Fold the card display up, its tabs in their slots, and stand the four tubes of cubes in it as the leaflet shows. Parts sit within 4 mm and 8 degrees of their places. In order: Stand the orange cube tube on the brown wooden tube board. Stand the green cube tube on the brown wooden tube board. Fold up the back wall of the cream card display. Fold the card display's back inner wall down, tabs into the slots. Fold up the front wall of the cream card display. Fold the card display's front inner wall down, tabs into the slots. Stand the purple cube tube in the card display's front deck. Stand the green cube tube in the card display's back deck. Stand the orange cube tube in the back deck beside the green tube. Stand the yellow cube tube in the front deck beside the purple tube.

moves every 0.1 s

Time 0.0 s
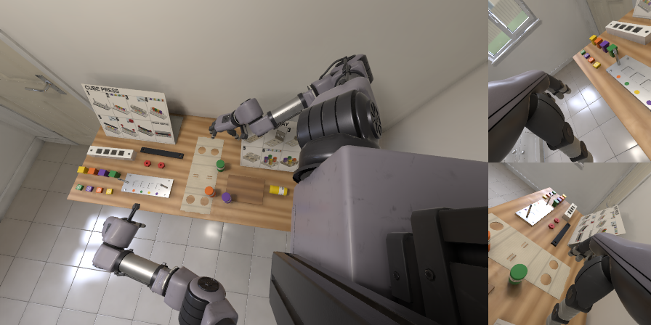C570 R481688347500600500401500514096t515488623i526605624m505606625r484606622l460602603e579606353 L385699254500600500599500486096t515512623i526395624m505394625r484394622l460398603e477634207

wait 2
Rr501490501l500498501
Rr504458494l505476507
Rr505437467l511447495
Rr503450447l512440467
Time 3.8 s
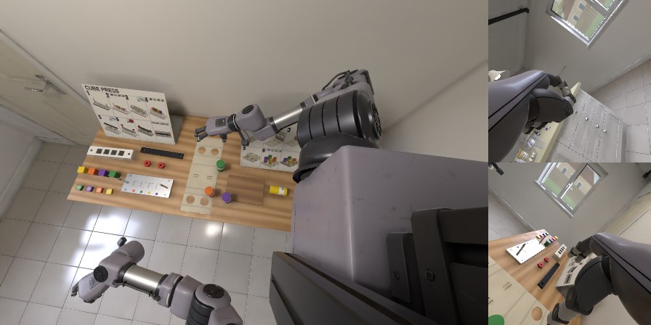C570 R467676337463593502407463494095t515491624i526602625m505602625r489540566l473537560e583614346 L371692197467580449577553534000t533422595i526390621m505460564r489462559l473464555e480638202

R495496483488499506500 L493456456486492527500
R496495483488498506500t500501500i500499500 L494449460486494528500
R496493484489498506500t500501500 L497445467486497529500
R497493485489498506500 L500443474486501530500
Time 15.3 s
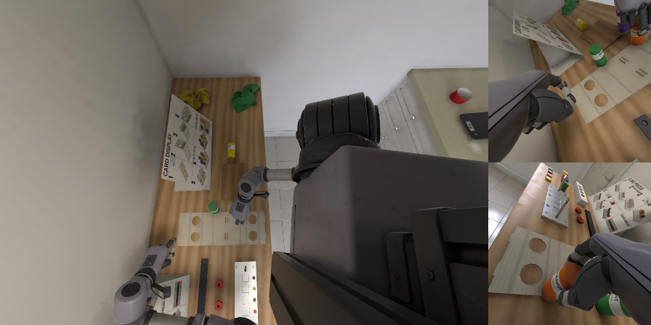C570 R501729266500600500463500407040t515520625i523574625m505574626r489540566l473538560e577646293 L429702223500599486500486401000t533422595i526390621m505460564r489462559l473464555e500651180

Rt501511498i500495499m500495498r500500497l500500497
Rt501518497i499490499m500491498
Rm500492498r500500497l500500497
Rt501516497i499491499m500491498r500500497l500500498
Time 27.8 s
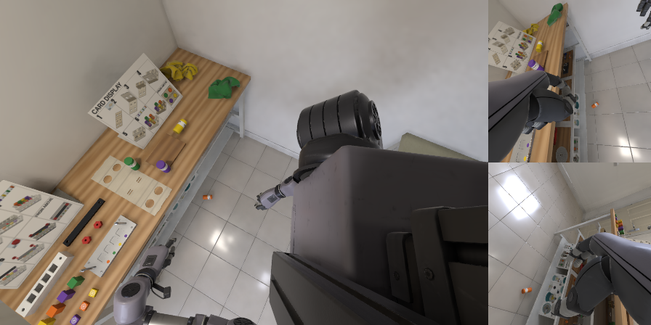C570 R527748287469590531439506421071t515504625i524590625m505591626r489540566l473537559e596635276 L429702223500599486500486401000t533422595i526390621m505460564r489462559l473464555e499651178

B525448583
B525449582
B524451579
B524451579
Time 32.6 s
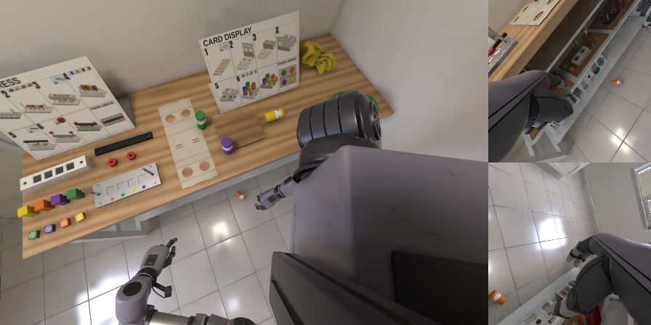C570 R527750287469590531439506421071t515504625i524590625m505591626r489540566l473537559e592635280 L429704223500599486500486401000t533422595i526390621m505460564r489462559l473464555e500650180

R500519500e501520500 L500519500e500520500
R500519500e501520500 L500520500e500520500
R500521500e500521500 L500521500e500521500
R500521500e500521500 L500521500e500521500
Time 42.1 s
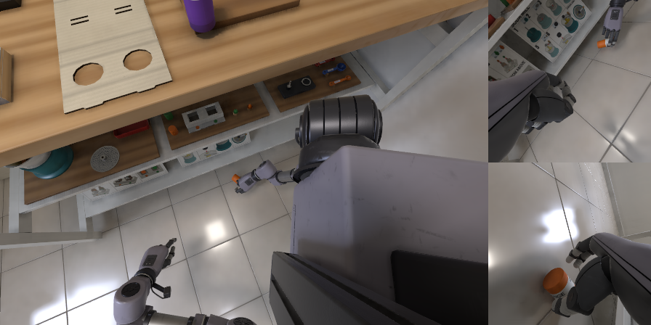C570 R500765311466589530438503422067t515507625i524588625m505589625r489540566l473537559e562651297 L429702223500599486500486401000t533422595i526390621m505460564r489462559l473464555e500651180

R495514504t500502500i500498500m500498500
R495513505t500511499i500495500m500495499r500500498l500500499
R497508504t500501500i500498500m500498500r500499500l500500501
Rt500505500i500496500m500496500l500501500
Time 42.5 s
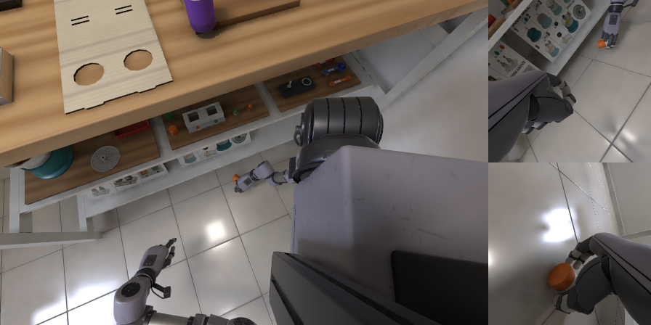C570 R498769312466589530438503422057t515512624i524584625m505585625r489540565l473537559e552653297 L429702223500599486500486401000t533422595i526390621m505460564r489462559l473464555e500651180

Rt500496500i500501500m500500501r500500501l500500501
Rt500501500i500499500m500499500
Rt500503500i500496500m500496500
Rt500508500i499492500m500492500
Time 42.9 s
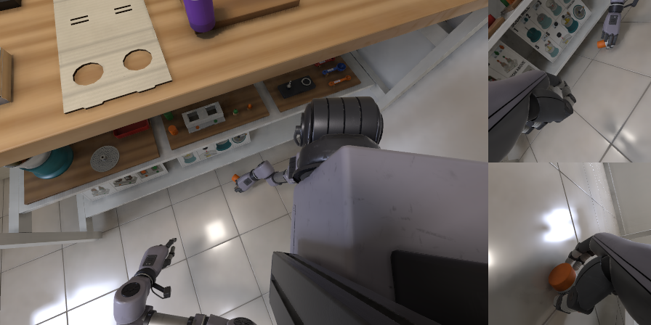C570 R498769312467589530438503422052t515514624i524581625m505581625r489540566l473537560e552653297 L429702223500599486500486401000t533422595i526390621m505460564r489462559l473464555e500651180

Rt500510500i499489500m500490500
Rt500509500i499493500m500490500
Rt500505499i500497499m500497499l500500499
Rt501514497i500495499m500495498r500500497l500500497
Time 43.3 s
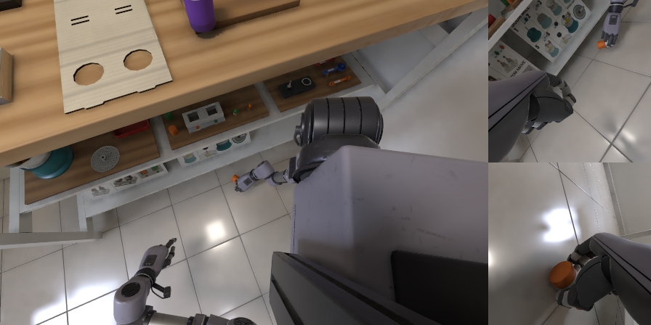C570 R498769312467589530438503422038t515520624i523573625m505574625r489540566l473537559e552653297 L429702223500599486500486401000t533422595i526390621m505460564r489462559l473464555e500651180

Rt502523494i499490498m500491497
Rt502523494i499489498m500489497r500500497l500500497
Rt502524493i499486497m500486496r500500497l500500498
Rl500500498
Rr500500497l500500498
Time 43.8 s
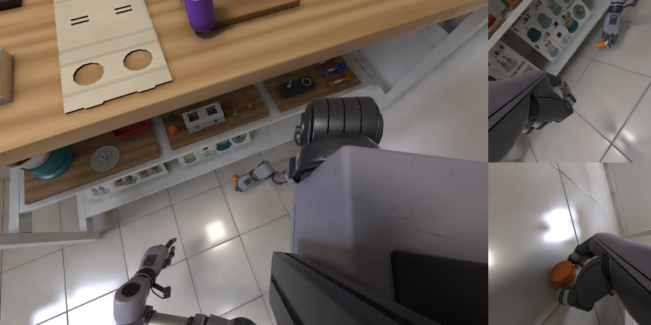C570 R498769312467589530438503422035t515523624i523573625m505573625r489540561l473538555e552653297 L429702223500599486500486401000t533422595i526390621m505460564r489462559l473464555e500651180

Rr500501497l500500498
hold
Rr500501497l500501498
R501500500
hold
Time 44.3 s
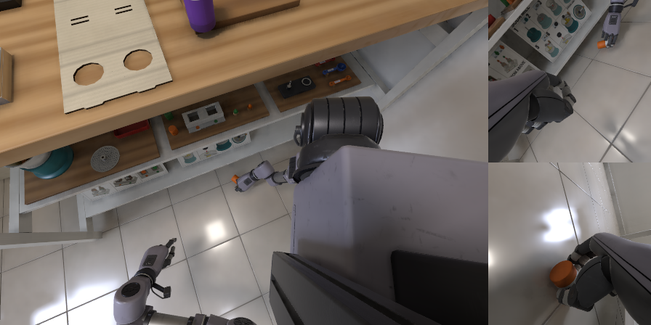C570 R498769312467589530438503422035t515523624i523573625m505573625r488541557l473538552e552653297 L429702223500599486500486401000t533422595i526390621m505460564r489462559l473464555e500651180

Rr500501499l500501499
hold
hold
R504486496r500501500l500501499
R509471490
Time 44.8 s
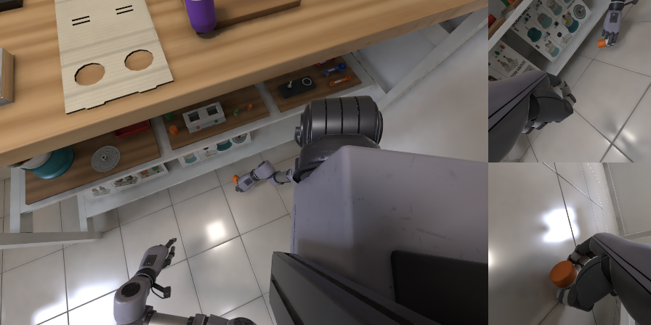C570 R499765311467590530438503422035t515523624i523573625m505573625r488543556l472540551e558652297 L428702223500599486500486401000t533422595i526390621m505460564r489462559l473464555e500651180

R520468482
R527473474
R531477467
R532481463
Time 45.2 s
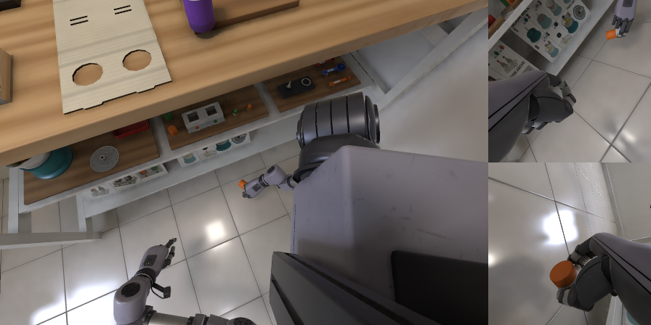C570 R511754299467590530438503422035t515523624i523573625m505573625r488543556l472540551e579644291 L429702223500599486500486401000t533422595i526390621m505460564r489462559l473464555e500651180

R533483461
R535483461
R536485463
R534488467
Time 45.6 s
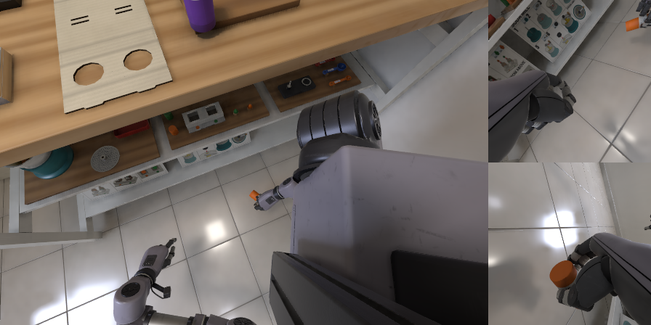C570 R526747283467590530438503422035t515523624i523573625m505573625r488543556l472540551e593635279 L429702223500599486500486401000t533422595i526390621m505460564r489462559l473464555e500651180

R520493480
R505497493
hold
hold
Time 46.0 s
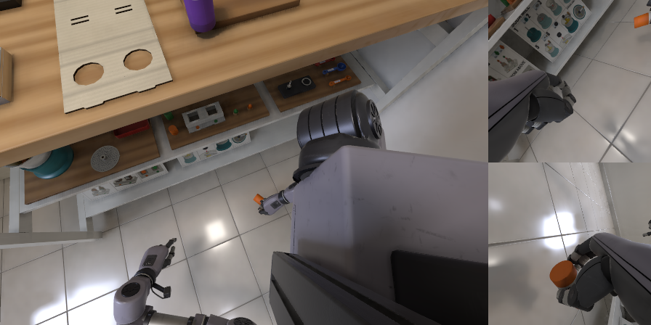C570 R529745279467589530438503422035t515523624i523573625m505573625r488543556l472540551e596632274 L429702223500599486500486401000t533422595i526390621m505460564r489462559l473464555e500651180

hold
hold
R502501499
R501500499
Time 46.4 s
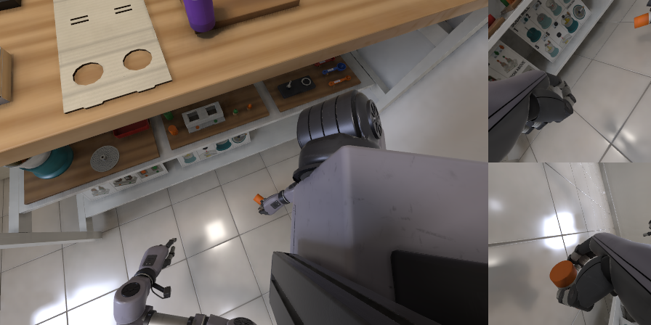C570 R530746279467590530438503422035t515523624i523573625m505573625r488543556l472540551e596632275 L429702223500599486500486401000t533422595i526390621m505460564r489462559l473464555e500651180

R500500500
hold
hold
hold
R500499500
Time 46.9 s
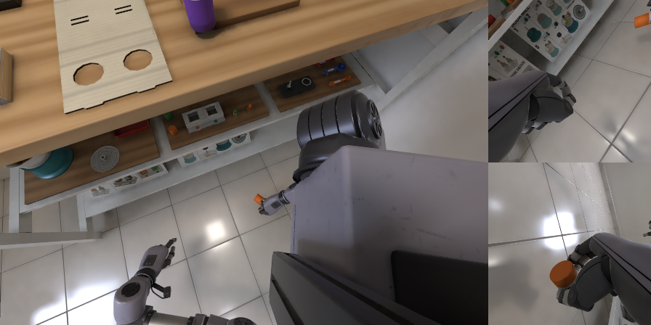C570 R530746279467590530438503422035t515523624i523573625m505573625r488543556l472540551e596632274 L429702223500599486500486401000t533422595i526390621m505460564r489462559l473464555e500651180

R500496500e500497500 L500497500e500497500
R500493500e500493500 L500493500e500493500
R500490500e500490500 L500490500e500489500
R500487500e500487500 L500487500e500487500
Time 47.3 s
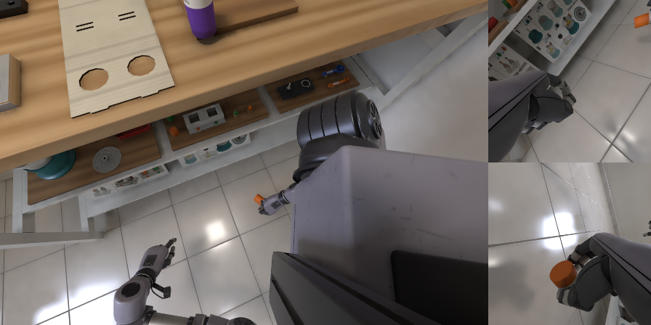C570 R530745279467589530438503422035t515523624i523573625m505573625r488543556l472540551e596633274 L429702223500599486500486401000t533422595i526390621m505460564r489462559l473464555e500652180

R500483500e500483500 L500484500e500483500
R500481500e500481500 L500481500e500480500
R500478500e501479500 L500478500e500479500
R500475500e503477500 L500475500e500479500
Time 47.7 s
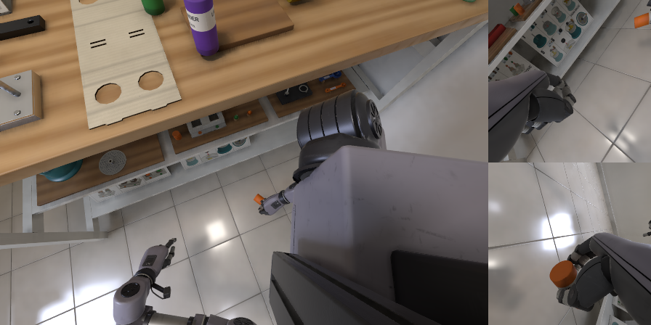C570 R530745279467590530438503422035t515523624i523573625m505573625r488543556l472540551e596633274 L429701223500599486500486401000t533422595i526390621m505460564r489462559l473464555e500652180

R500475500e503477500 L500476500e500480500
R500477500e502478500 L500477500e500479500
R500479500e500479500 L500479500e500479500
R500480500e499479500 L500480500e500479500
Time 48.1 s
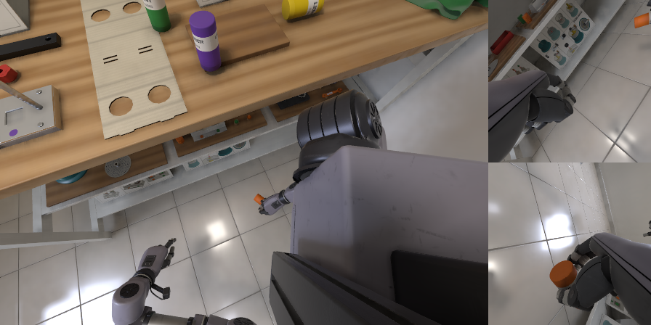C570 R530744279467590530438503422035t515523624i523573625m505573625r488543556l472540551e597632274 L429701223500599486500486401000t533422595i526390621m505460564r489462559l473464555e500652180

R500480500e499480500 L500480500e500479500
R500479500e500479500 L500479500e500479500
R500479500e501479500 L500479500e500480500
R500479500e500479500 L500480500e500479500
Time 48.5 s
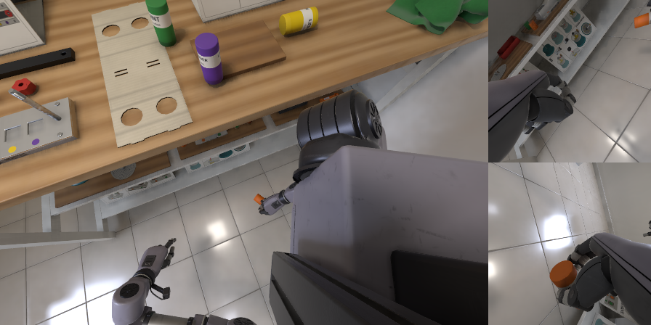C570 R530744279467589530438503422035t515523624i523573625m505573625r488543556l472540551e597632274 L429700223500599486500486401000t533422595i526390621m505460564r489462559l473464555e500652180

R500479500e500479500 L500480500e500479500
R500478500e501479500 L500478500e500479500
R500478500e501478500 L499478500e500479500
R500480500e500480500 L500481500e500479500
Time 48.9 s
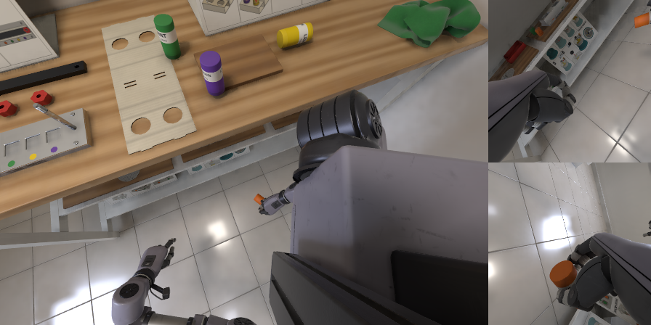C570 R530744279467590530438503422035t515523624i523573625m505573625r488543556l472540551e597632274 L429700223500599486500486401000t533422595i526390621m505460564r489462559l473464555e500652180

R500481500e499481500 L500481500e500480500
R500478500e501479500 L500478500e500479500
R500479500e500479500 L500479500e500480500
R500481500e500480500 L500481500e500480500
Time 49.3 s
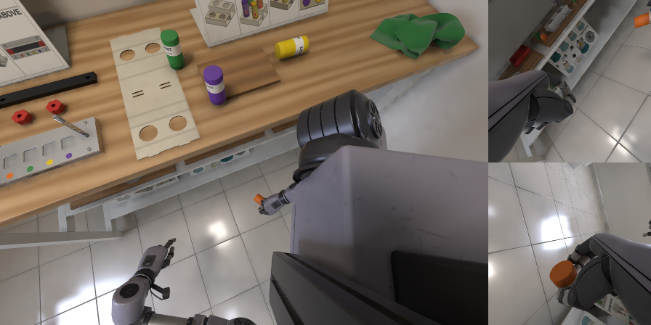C570 R530744279467590530438503422035t515523624i523573625m505573625r488543556l472540551e597632274 L429700223500599486500486401000t533422595i526390621m505460564r489462559l473464555e500652180

R500481500e499480500 L500481500e500480500
R500480500e500480500 L500481501e500480500
R500478500e501479500 L500478501e500479500
R500479500e500479500 L500479500e500479500
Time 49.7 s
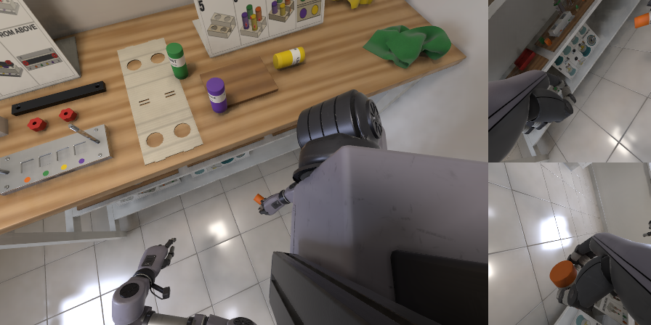C570 R530744279467589530438503422035t515523624i523573625m505573625r488543556l472540551e597632274 L429700223500599486500486401000t533422595i526390621m505460564r489462559l473464555e500652180

R500479500e500479500 L500479500e500479500
R500480500e500480500 L500480500e500479500
R500479500e500479500 L500479500e500479500
R500479500e500479500 L500479500e500479500
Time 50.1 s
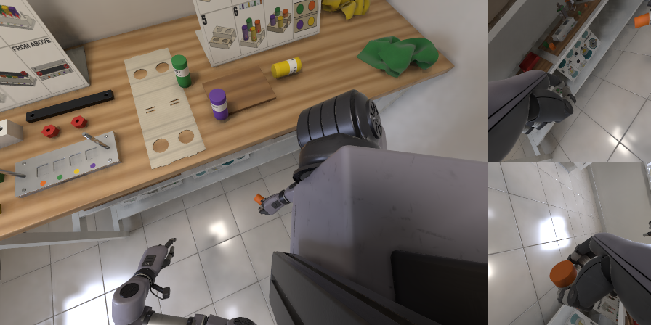C570 R530744279467590530438503422035t515523624i523573625m505573625r488543556l472540551e597632274 L429701223500599486500486401000t533422595i526390621m505460564r489462559l473464555e500652180

R500479500e500479500 L500479500e500479500
R500479500e500479500 L500479500e500479500
R500478500e501479500 L500479500e500479500
R500479500e500480500 L500480500e500480500
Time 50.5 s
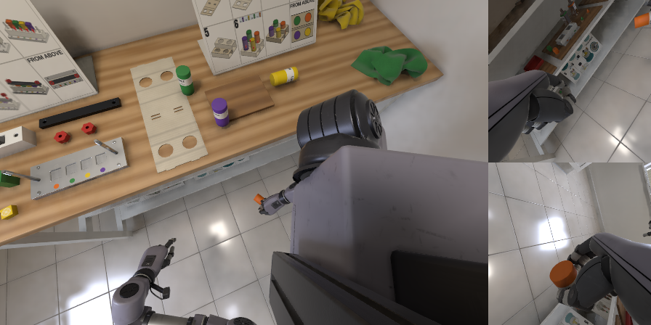C570 R530744279467589530438503422035t515523624i523573625m505573625r488543556l472540551e597632274 L429700223500599486500486401000t533422595i526390621m505460564r489462559l473464555e500652180

R500480500e500480500 L500481500e500480500
R500481500e499481500 L500481500e500480500
R500480500e500480500 L500479500e500480500
R500480500e500480500 L500480500e500480500
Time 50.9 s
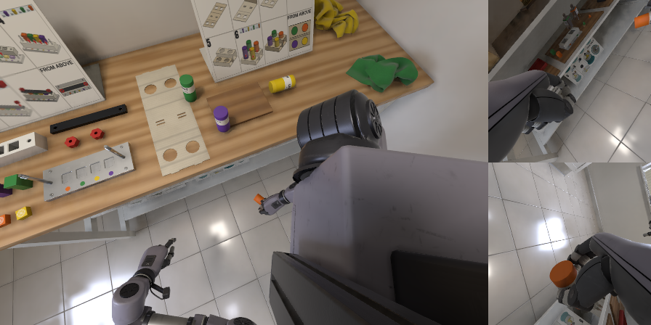C570 R530744279467590530438503422035t515523624i523573625m505573625r488543556l472540551e597632274 L429700223500599486500486401000t533422595i526390621m505460564r489462559l473464555e500652180

R500480500e500480500 L500481500e500480500
R500482500e499481500 L500482500e500480500
R500484500e497482500 L500484500e500479500
R500487500e496485500 L500487500e500482500
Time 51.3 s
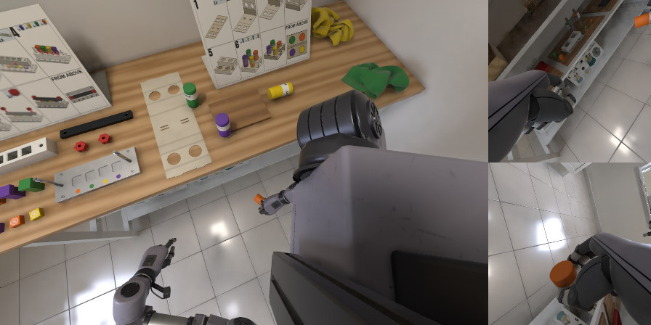C570 R530745279467589530438503422035t515523624i523573625m505573625r488543556l472540551e596633274 L429702223500599486500486401000t533422595i526390621m505460564r489462559l473464555e500652180

R500491500e498490500 L500491500e500488500
R500494500e500494500 L500494500e500495500
hold
L500499500
hold
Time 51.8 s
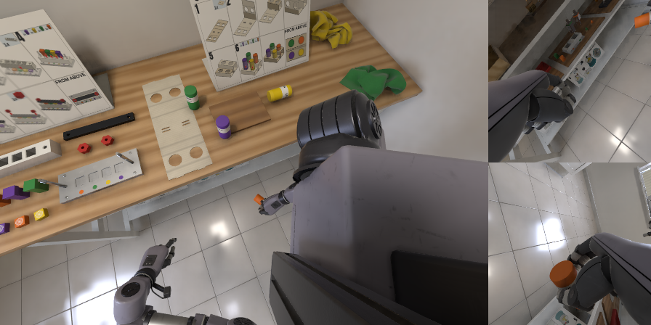C570 R530746279467590530438503422035t515523624i523573625m505573625r488543556l472540551e596632274 L429702223500599486500486401000t533422595i526390621m505460564r489462559l473464555e500651180

hold
hold
R500497500 L500498500
R500494500e500494500 L500494500e500494500
R500491500e499491500 L500491500e500490500
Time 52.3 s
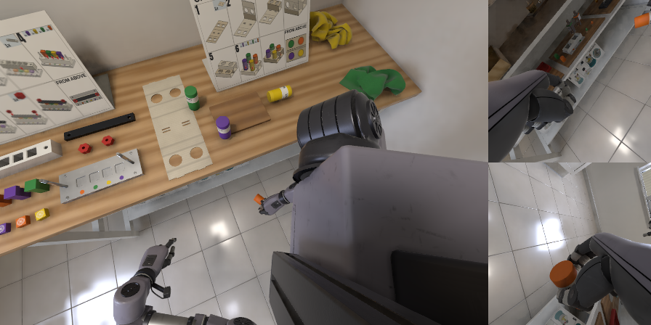C570 R530745279467590530438503422035t515523624i523573625m505573625r488543556l472540551e596632274 L429702223500599486500486401000t533422595i526390621m505460564r489462559l473464555e500652180

R499488500e499488500 L500488500e500487500
R499485500e500485500 L500485500e500485500
R500481500e500481500 L500481500e500481500
R501479500e501479500 L500479500e500480500
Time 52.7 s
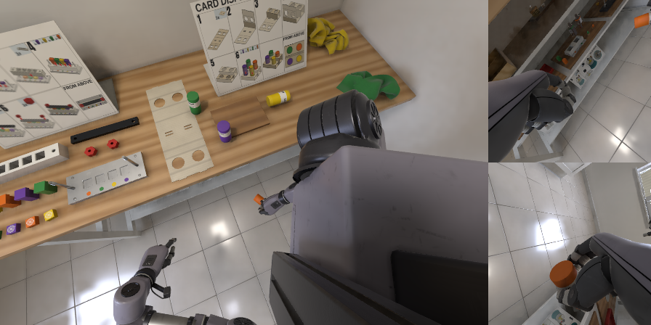C570 R530745279467589530438503422035t515523624i523573625m505573625r488543556l472540551e596633274 L429702223500599486500486401000t533422595i526390621m505460564r489462559l473464555e500652180

R500475500e503477500 L500476500e500479500
R500475500e504477500 L500475500e500480500
R500477500e502478500 L500477500e500479500
R500479500e500479500 L500480500e500479500
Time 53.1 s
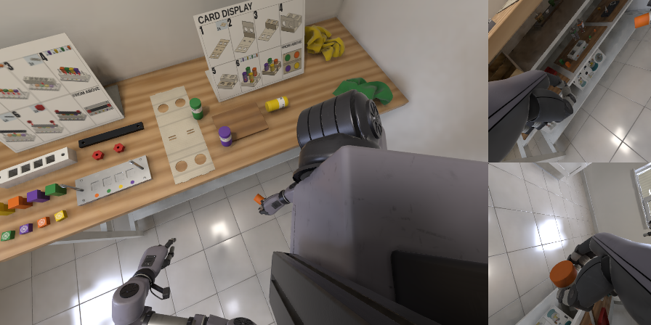C570 R530744279467590530438503422035t515523624i523573625m505573625r488543556l472540551e597632274 L429701223500599486500486401000t533422595i526390621m505460564r489462559l473464555e500652180

R500478500e501478500 L500478500e500479500
R500480500e500479500 L500479500e500480500
R500480500e500480500 L500480500e500480500
R500479500e501479500 L500480500e500480500
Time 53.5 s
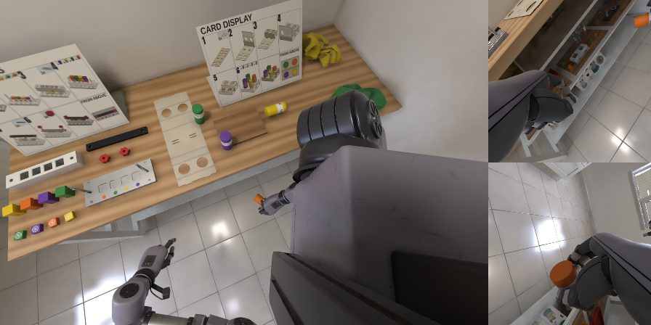C570 R530744279467589530438503422035t515523624i523573625m505573625r488543556l472540551e597632274 L429700223500599486500486401000t533422595i526390621m505460564r489462559l473464555e500652180

R500479500e500479500 L500480500e500480500
R500479500e500479500 L500479500e500479500
R500480500e500479500 L500480500e500479500
R500481500e499480500 L500481500e500480500
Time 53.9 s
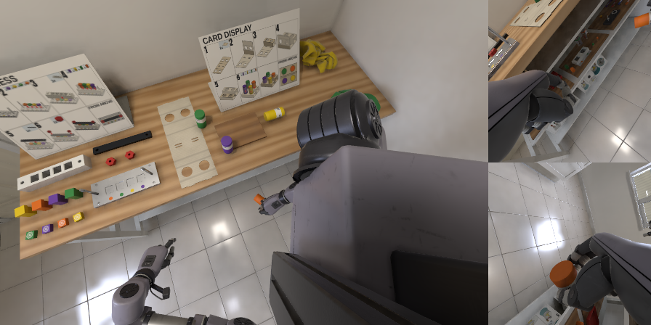C570 R530744279467590530438503422035t515523624i523573625m505573625r488543556l472540551e597632274 L429701223500599486500486401000t533422595i526390621m505460564r489462559l473464555e500652180

R500479500e501480500 L500480500e500480500
R500478500e501479500 L500479500e500480500
R500480500e500480500 L500480500e500480500
R500481500e499480500 L500480500e500479500
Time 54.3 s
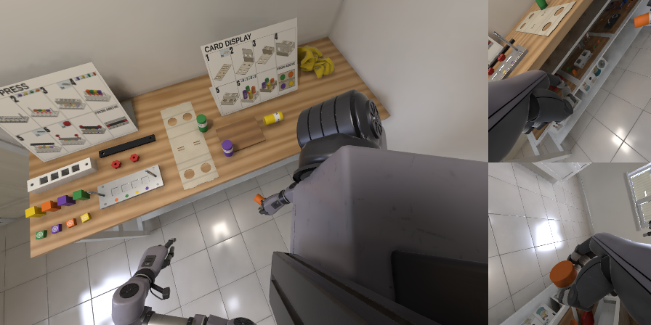C570 R530744279467590530438503422035t515523624i523573625m505573625r488543556l472540551e597632274 L429700223500599486500486401000t533422595i526390621m505460564r489462559l473464555e500652180

R500479500e500479500 L500479500e500479500
R500478500e501478500 L500479500e500479500
R500480500e500480500 L500480500e500480500
R500480500e500480500 L500480500e500480500
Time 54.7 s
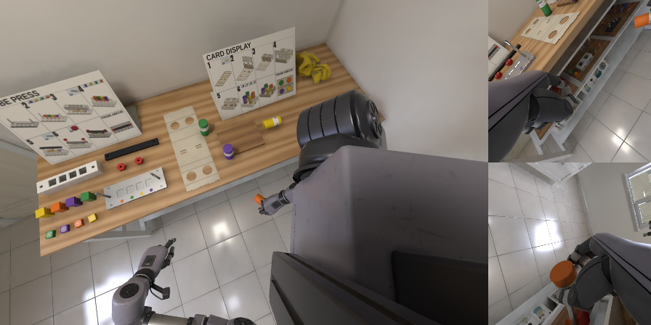C570 R530744279467590530438503422035t515523624i523573625m505573625r488543556l472540551e597632274 L429700223500599486500486401000t533422595i526390621m505460564r489462559l473464555e500652180

R500481500e500481500 L500481500e500480500
R500479500e501479500 L500480500e500480500
R500479500e500479500 L500480500e500479500
R500479500e500479500 L500479500e500479500
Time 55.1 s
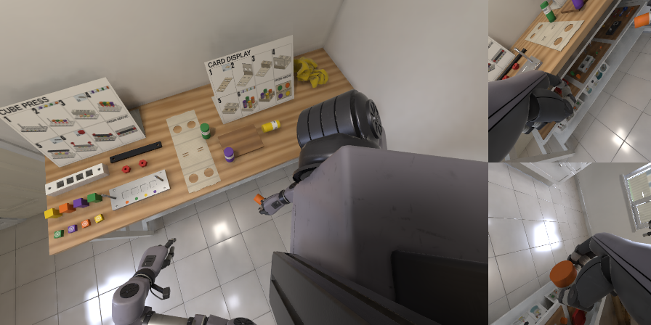C570 R530744279467590530438503422035t515523624i523573625m505573625r488543556l472540551e597632274 L429701223500599486500486401000t533422595i526390621m505460564r489462559l473464555e500652180

R500479500e500479500 L500479500e500480500
R500478500e501479500 L500478500e500479500
R500480500e500480500 L500480501e500480500
R500481500e500480500 L500481501e500480500
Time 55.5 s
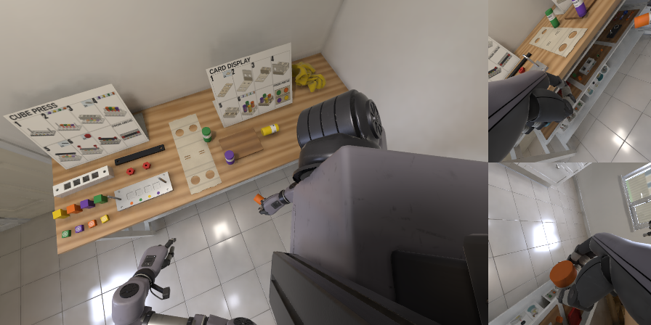C570 R530744279467590530438503422035t515523624i523573625m505573625r488543556l472540551e597632274 L429700223500599486500486401000t533422595i526390621m505460564r489462559l473464555e500652180

R500480500e500480500 L500480500e500479500
R500480500e500480500 L500480500e500480500
R500480500e500480500 L500480500e500480500
R500480500e500480500 L500481500e500480500
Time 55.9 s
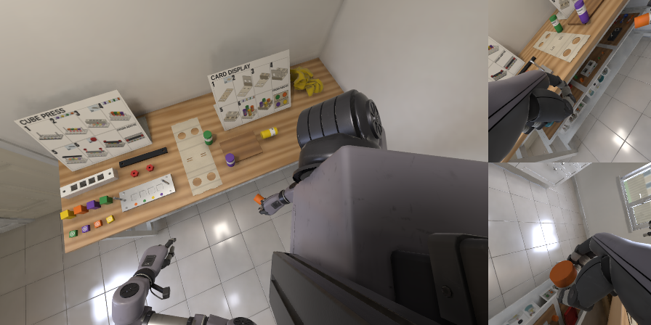C570 R530744279467590530438503422035t515523624i523573625m505573625r488543556l472540551e597632274 L429701223500599486500486401000t533422595i526390621m505460564r489462559l473464555e500652180

R500480500e500480500 L500481500e500480500
R500480500e500480500 L500480500e500480500
R500480500e500480500 L500480500e500479500
R500482500e498481500 L500482500e500480500
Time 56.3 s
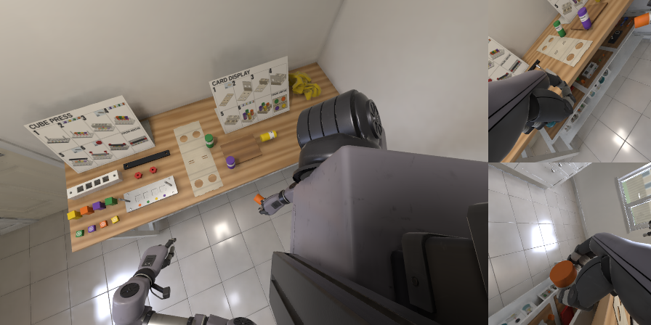C570 R530744279467590530438503422035t515523624i523573625m505573625r488543556l472540551e597632274 L429701223500599486500486401000t533422595i526390621m505460564r489462559l473464555e500652180

R500485500e496483500 L500485500e500480500
R500488500e497486500 L500488500e500484500
R500492500e499492500 L500492500e500491500
R500495500e501495500 L500495500e500496500
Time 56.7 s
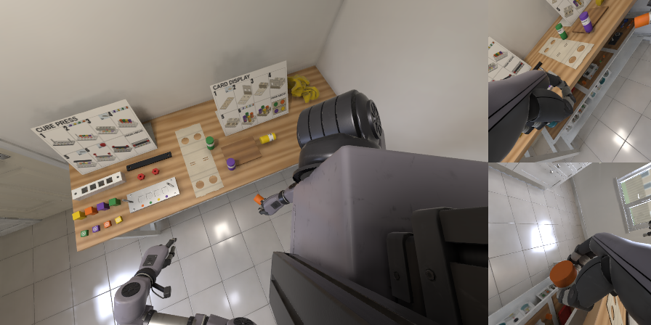C570 R530746279467590530438503422035t515523624i523573625m505573625r488543556l472540551e596632274 L429702223500599486500486401000t533422595i526390621m505460564r489462559l473464555e500651180

hold
hold
R490482505497504504500
R480466509493508508500
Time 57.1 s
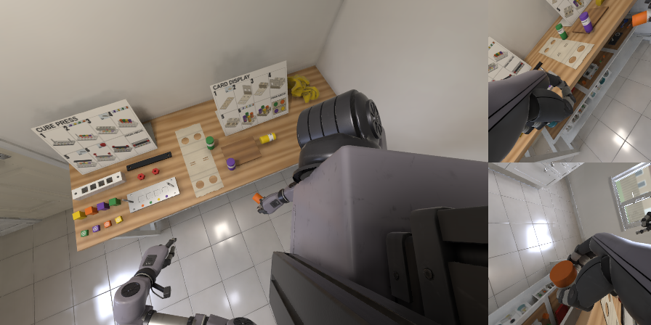C570 R527740280464589528434498425035t515523624i523573625m505573625r488543556l472540551e597631275 L429702223500599486500486401000t533422595i526390621m505460564r489462559l473464555e500651180

R477462509490509509500
R477463507489509509500
R478464507488510508500
R479465508487509508500
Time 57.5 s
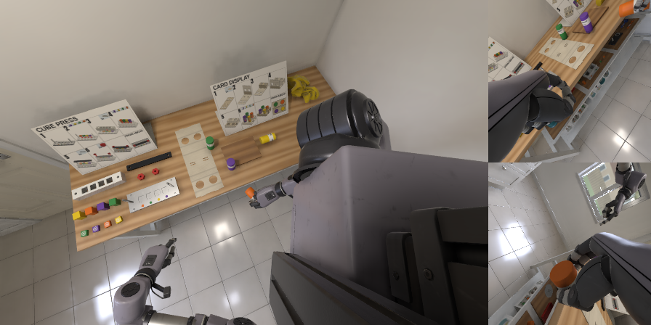C570 R517725283457588518426477437035t515523624i523573625m505573625r488543556l472540551e602627277 L429702223500599486500486401000t533422595i526390621m505460564r489462559l473464555e500651180

R481467508486508507500
R482467508485508506500
R484469507484507505500
R486471506484507504500
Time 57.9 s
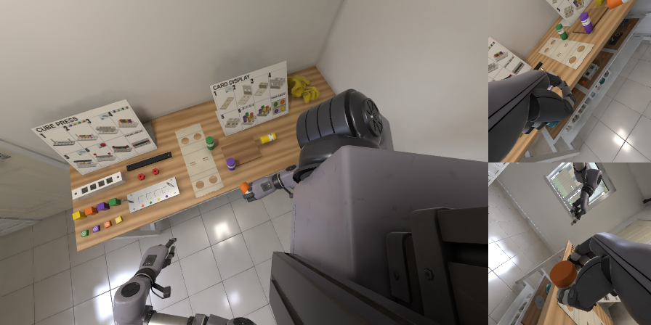C570 R509711286451587502422458453035t515523624i523573625m505573625r488543556l472540551e605624282 L429702223500599486500486401000t533422595i526390621m505460564r489462559l473464555e500651180

R488473506484506503500
R490476505484505502500
R492479504483505501500
R493481503483505500500
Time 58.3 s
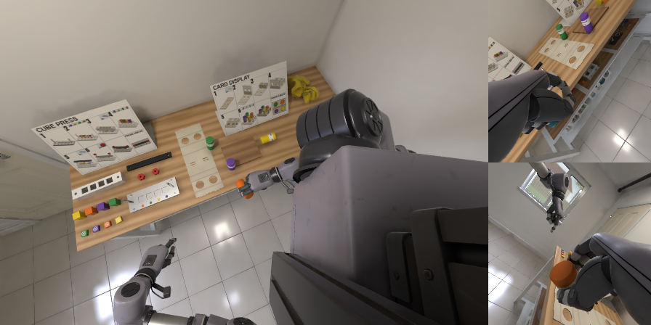C570 R505701287449585484420447472035t515522624i523573625m505573625r488543556l472540551e606622288 L429702223500599486500486401000t533422595i526390621m505460564r489462559l473464555e500651180

R494484504483504500500
R494487506483504499500
R494491507484504497500
R495493507483504496500
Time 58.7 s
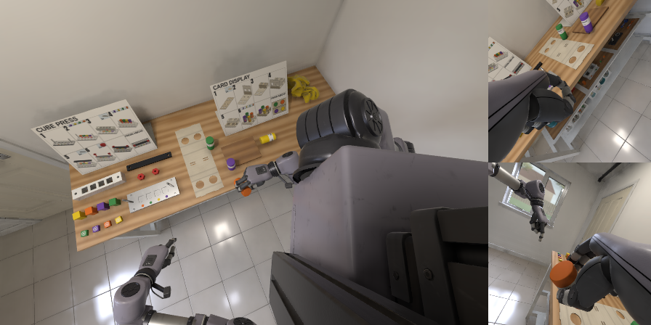C570 R502695289451580466417445491035t515522624i523573625m505573625r488543556l472540551e606622295 L429702223500599486500486401000t533422595i526390621m505460564r489462559l473464555e500651180

R496495508484504496500
R497497509484504495500
R496499511484504494500
R496501513485504494500
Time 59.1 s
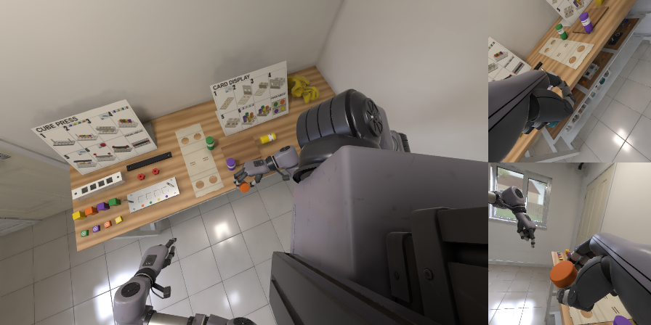C570 R501694293454573449413452509035t515522624i523572625m505573625r488543556l472540551e604623301 L429702223500599486500486401000t533422595i526390621m505460564r489462559l473464555e500651180

R496502515485504494500
R497503516485504493500
R497504517485505492500
R497505519485505491500
